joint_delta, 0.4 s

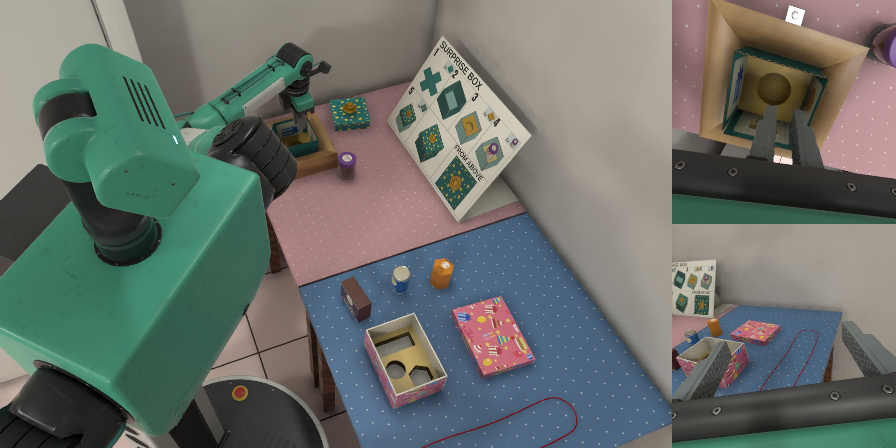R joints 0 27 -19 115 -84 44 -70, 486 -71 1025, 36 93 -7, 93 -35 7, 110. L joints -52 18 82 88 53 -91 -21, -126 760 895, -1 4 -100, 78 -63 -4, 15. Torso joints 768. Base. Camera 450 -273 2010, -25 55 -80, 91 41 0

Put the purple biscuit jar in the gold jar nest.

L555468498580417510692536 B500500500
